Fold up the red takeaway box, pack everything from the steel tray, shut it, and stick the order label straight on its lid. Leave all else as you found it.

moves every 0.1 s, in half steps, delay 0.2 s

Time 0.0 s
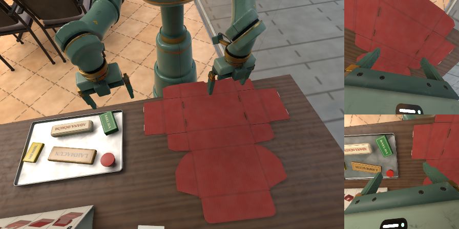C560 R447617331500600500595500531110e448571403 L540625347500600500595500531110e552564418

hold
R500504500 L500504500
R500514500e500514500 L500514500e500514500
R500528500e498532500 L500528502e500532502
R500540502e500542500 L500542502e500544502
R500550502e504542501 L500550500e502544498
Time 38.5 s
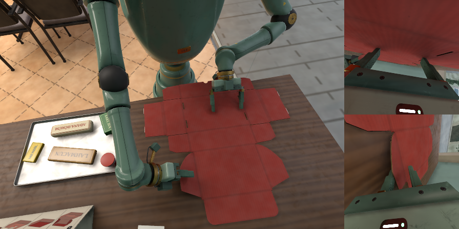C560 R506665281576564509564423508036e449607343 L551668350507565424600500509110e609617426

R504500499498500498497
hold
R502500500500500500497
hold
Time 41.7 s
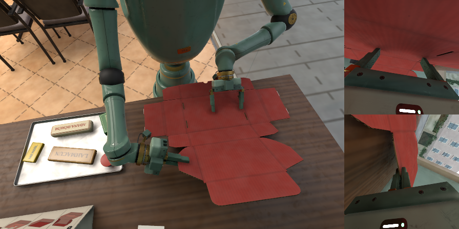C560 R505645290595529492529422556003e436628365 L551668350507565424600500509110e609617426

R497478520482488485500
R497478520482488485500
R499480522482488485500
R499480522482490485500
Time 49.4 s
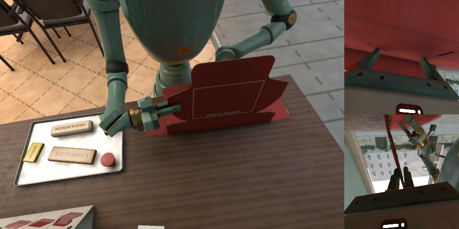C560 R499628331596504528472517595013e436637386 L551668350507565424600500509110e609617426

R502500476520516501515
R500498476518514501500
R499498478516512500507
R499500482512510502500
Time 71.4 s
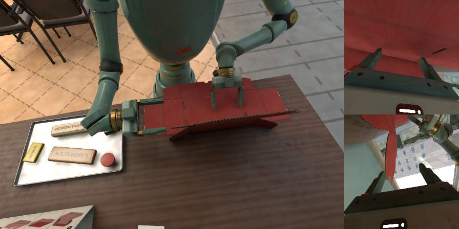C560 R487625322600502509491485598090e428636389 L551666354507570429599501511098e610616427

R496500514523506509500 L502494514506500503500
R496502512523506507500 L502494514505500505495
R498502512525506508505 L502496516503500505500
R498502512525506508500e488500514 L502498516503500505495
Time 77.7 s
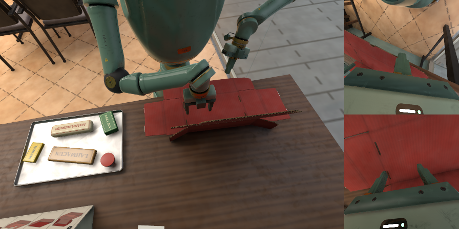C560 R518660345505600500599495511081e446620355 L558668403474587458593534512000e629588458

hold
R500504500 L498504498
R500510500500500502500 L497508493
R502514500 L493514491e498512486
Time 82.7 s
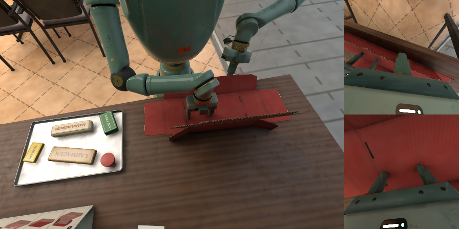C560 R520670344500600499599500510081e450622359 L556659386482588457596525510000e627595445

L503492480
L502494484498500498500e500500484
hold
hold
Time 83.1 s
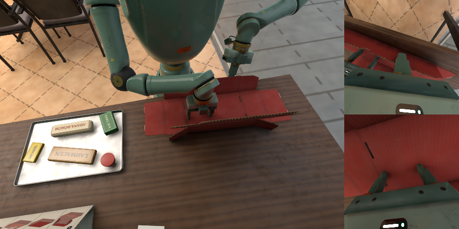C560 R520670344500600499600500510081e450623359 L557658382484589458597522510000e627595441

hold
R497516504 L501498492498498498500
L502496488
L503496482498500498500
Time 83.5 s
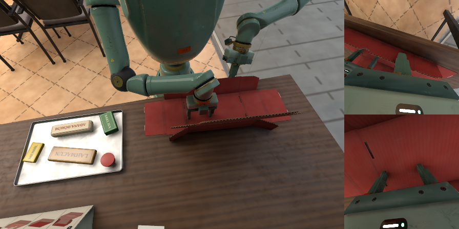C560 R520670344500600499600500510081e450623358 L557657382485589457597521511000e627596441

R497518504 L503496478499500496500
L504496474499500496500
L504498470499500496500
L506502471499500494500
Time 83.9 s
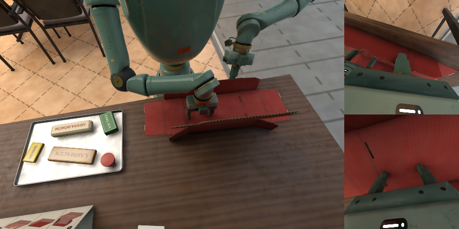C560 R520670344500600499600500510081e450623358 L557657378487589457598519511000e626596438

L506504471499500494500
L504504470499500496500
L504506470499500496500
L504510472499500494500
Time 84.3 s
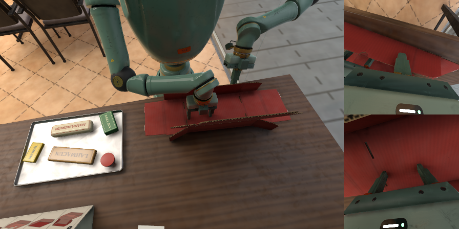C560 R520670344500600499600500510081e450623358 L558657374490590457598516510000e625598435

L504514474
L504516476501500494500
L505518481501500494500
L505518482
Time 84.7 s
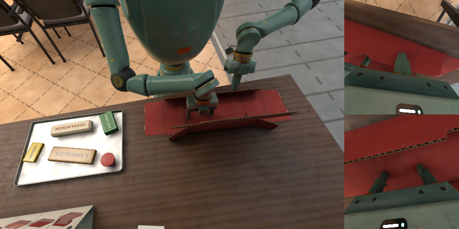C560 R520670344500600499599500510081e450623358 L559659368493590457599512510000e623600430

L506518485501498496500
L506514489501498496500
L505514491501500496500
hold
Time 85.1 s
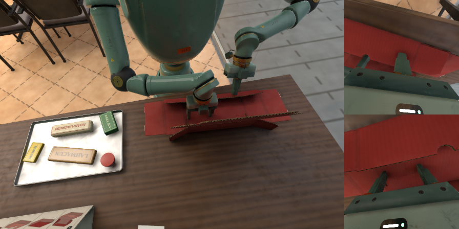C560 R520670344500600499599500510081e450623359 L559662366496590457599510511000e622602428

hold
L505510495
hold
hold
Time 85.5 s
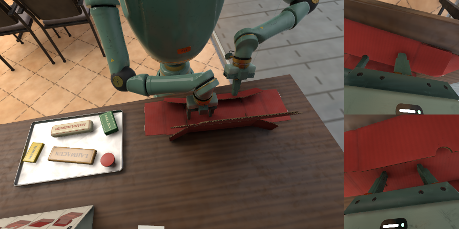C560 R520670344500600499599500510081e450623359 L559662366496590457599509510000e622602428

hold
hold
hold
hold
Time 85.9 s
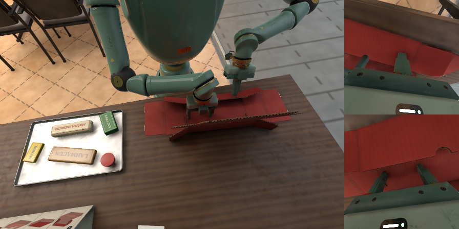C560 R520670344500600499599500510081e450623358 L559662365496590457599509510000e622602428

L505510495
L505512495
L505514495
L505516495
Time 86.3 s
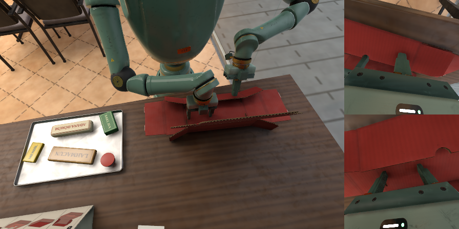C560 R520670344500600499599500510081e450623358 L559662365496590457599509510000e621602428

L505516495
L505518495
hold
hold
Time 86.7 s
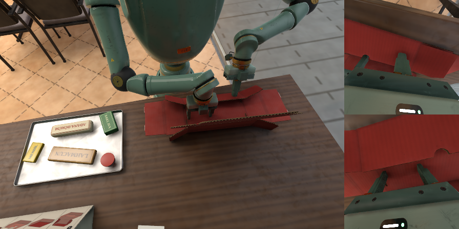C560 R520670344500600499599500510081e450623358 L559663365496590456599509510000e621602428

hold
hold
hold
hold
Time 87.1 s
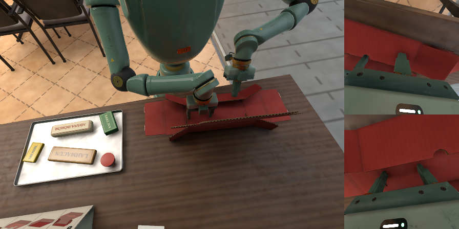C560 R520670344500600499599500510081e450623358 L559663365496590456599509510000e621603428

hold
hold
hold
hold
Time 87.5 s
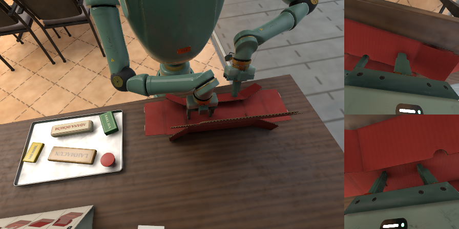C560 R520670344500600499599500510081e450623358 L559663365496590456599509510000e621603428

hold
hold
hold
hold
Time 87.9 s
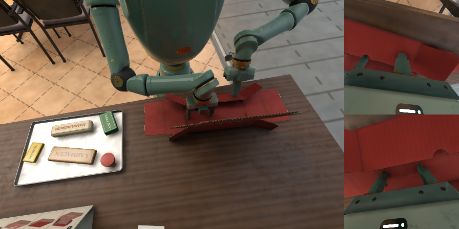C560 R520670344500600499599500510081e450623358 L559663365496590456599509510000e621603428

hold
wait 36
L506506503
L505498507502498502500
L504488515501498504500
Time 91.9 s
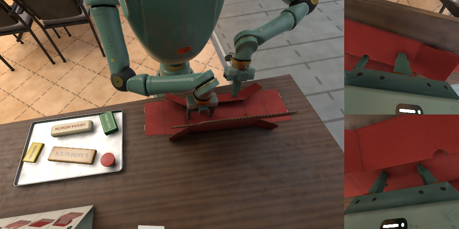C560 R520670344500600499599500510081e450623358 L559663365496590456599509510000e621602428

L503480521501500504500
L502478527501500506500
L500480528501500506500
L497486532501500508500e513480522
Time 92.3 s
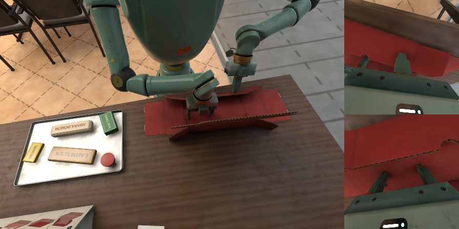C560 R520670344500600499599500510081e450623358 L559659369493590457599513510000e624600432

L495490536501500508500
L494496538503500509500
L495500536506502511500
L498502528507502509500
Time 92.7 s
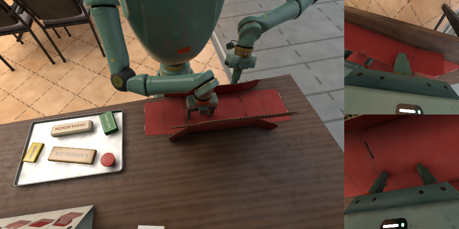C560 R520670344500600499599500510081e450623359 L558657377487590457598519511000e626596437

L499504520507502507500
L498504512
L499502504502500502500
hold
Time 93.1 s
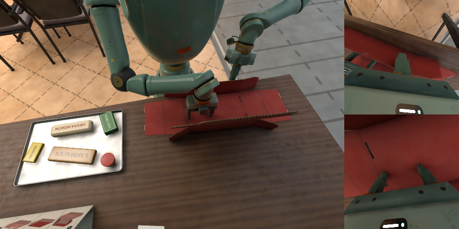C560 R520670344500600499599500510081e450623359 L558657382482590461597524510000e628594441

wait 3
L500500498
hold
hold
L506502501
L512504502
L518504503502500500500
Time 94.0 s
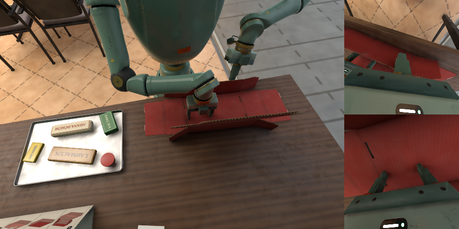C560 R520670344500600499599500510081e450623359 L558657382481590461596524510000e628593441

L524506504502502502500
L530508504502502502500
L531510507504502503500
L532510505
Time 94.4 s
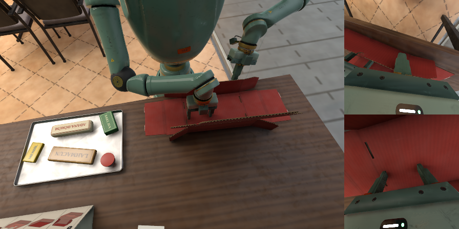C560 R520670344500600499599500510081e450623359 L562658383481591462596525510000e629590444

L532512503504502501500
L534516503506502501500
L536518503506502501500
L538518502508502499500
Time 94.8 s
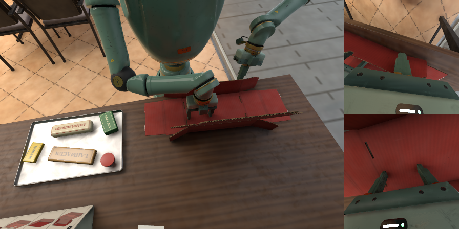C560 R520670344500600499599500510081e450623359 L569661384479591465596526509000e631585449

L538520500508502499500
L535518497508502499500
L529514494508502499500
L520508487508502499500
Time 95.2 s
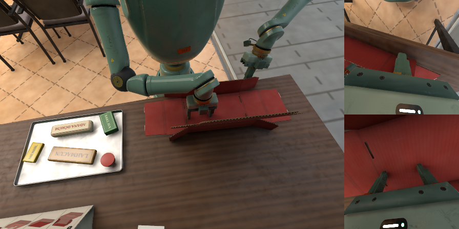C560 R520670344500600499599500510081e450623359 L577665384479593470596525509000e632582450

L513504480506502499500
L510500471504502499500
L510498463504500501500
L510498461506500501500
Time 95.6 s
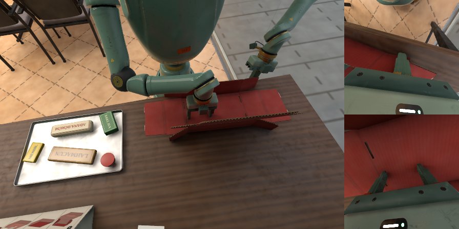C560 R520670344500600499599500510081e450623358 L581667381479595476597524509000e632583446

L506500462506502501500
L501500464506502499500
L497500465e494508461
L491500466506500501500
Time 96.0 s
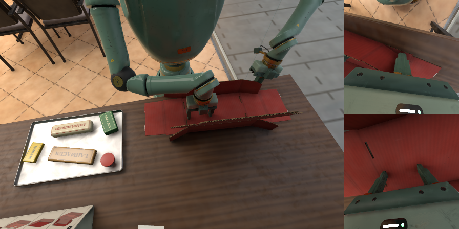C560 R520670344500600499599500510081e450623359 L583666374478595480597524509000e631586440

L487500468508502501500
L482502469508502499500
L478500472506502501500
L475500476506502501500
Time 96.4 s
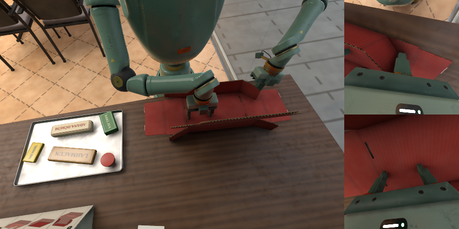C560 R520670344500600499599500510081e450623358 L581666367477596485597524509000e629588431

L473500476508502499500
L471500479510502499500
L468498485510502498500
L467498491513502496500
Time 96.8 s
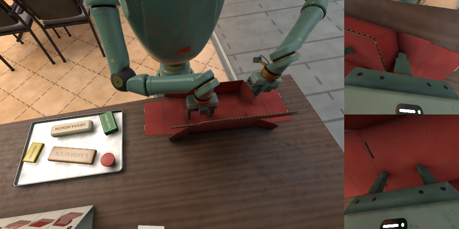C560 R520670344500600499599500510081e450623358 L575667361477597491597524509000e626591422

L466500495513502494500
L468502499511502492500
L467502501511502492500
L467500505511502494500
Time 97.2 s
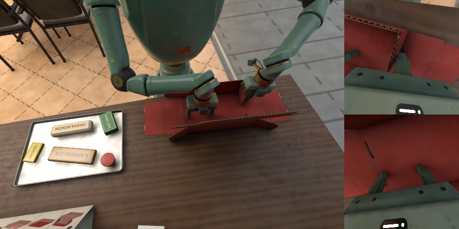C560 R520670344500600499599500510081e450623358 L568666360481598500598519510000e621592413

L468500509509502493500
L472500512507502491500
L476502513505500493500
L482502511505500495500
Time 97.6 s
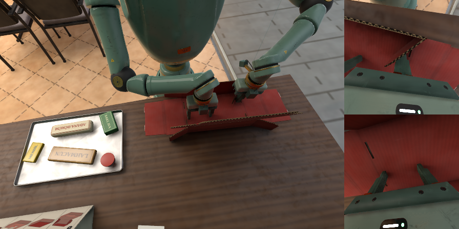C560 R520670344500600499599500510081e450623358 L561666361487599508599513509000e617593406

L489500508505500497500
L493498503
hold
hold
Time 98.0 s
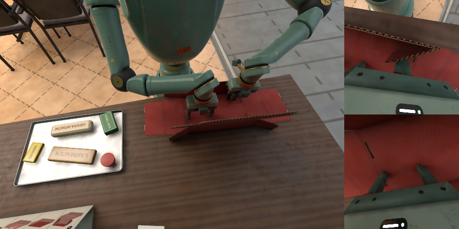C560 R520670344500600499599500510081e450623358 L558666364490599511599509509000e615593403

hold
hold
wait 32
L505502495500500502500
L509502491497500504500
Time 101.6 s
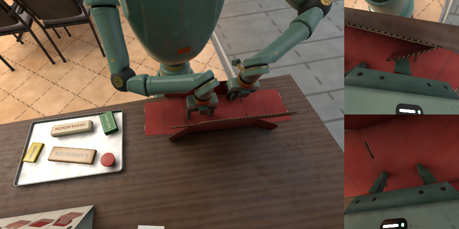C560 R520670344500600499599500510081e450623358 L558666364490599511599509510000e616593403

L516500488495500505500
L520498485495500507500
L529500484493500507500
L532502487491498509500
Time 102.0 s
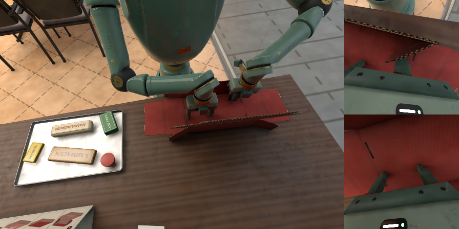C560 R520670344500600499599500510081e450623358 L560666362487599509599512509000e617593406

L535502493489498508500
L535500499489498508500
L534500505489498506500
L533498509491498507500
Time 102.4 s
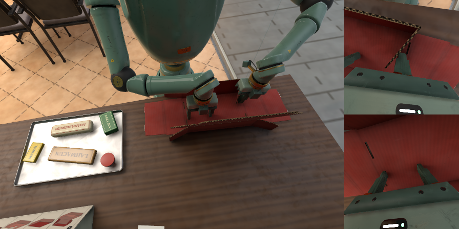C560 R520670344500600499599500510081e450623358 L567667360481598501598519509000e622592414

L535498509491498507500
L535498507493498509500
L534494503498500512500
L532492501502500514500
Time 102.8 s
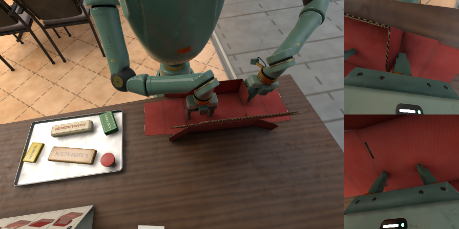C560 R520670344500600499599500510081e450623358 L575666361476597494597524509000e626590423

L531492496504502515500
L527494494504502513500
L519494495503500509500
L513496496501500506500
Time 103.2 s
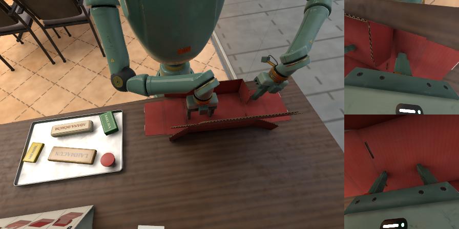C560 R520670344500600499599500510081e450623358 L582665362466594495594534508000e628588426

L507498497
L502500498
hold
hold
